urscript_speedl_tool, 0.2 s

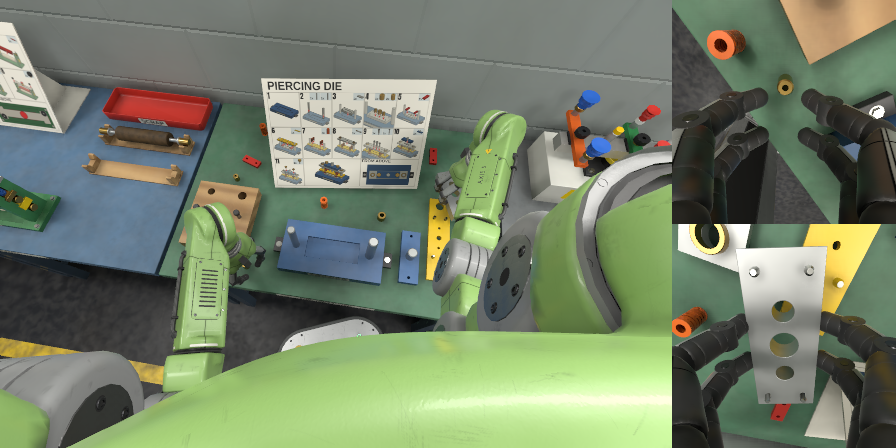R 323 758 409, 0 100 1, -98 0 -19, 50, tips 18 -33 146, 18 33 146, -18 33 146, -18 -33 146. L -227 773 211, -1 100 -1, 62 1 78, 26, tips 19 21 147, 18 -21 146, -18 -21 146, -18 21 146. Base. Head -13 67. Camera 826, 0 92 39, 100 0 0

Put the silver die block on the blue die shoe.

speedl(in_tool([0.020, 0.222, -0.025, 0.00, 0.01, -0.74]), a=5) # right
rq_move(184) # right
set_thumb([0.000, 0.000, 0.000]) # right
set_index([0.000, 0.000, 0.000]) # right
set_middle([0.000, 0.000, 0.000]) # right
set_ring([0.000, 0.000, 0.000]) # right
speedl(in_tool([0.001, 0.001, 0.001, 0.00, 0.00, 0.00]), a=5) # left
rq_move(203) # left
set_thumb([0.000, 0.000, 0.000]) # left
set_index([0.000, 0.000, 0.000]) # left
set_middle([0.000, 0.000, 0.000]) # left
set_ring([0.000, 0.000, 0.000]) # left
set_base([0.000, 0.000, 0.00])
set_head([0.00, 0.00])
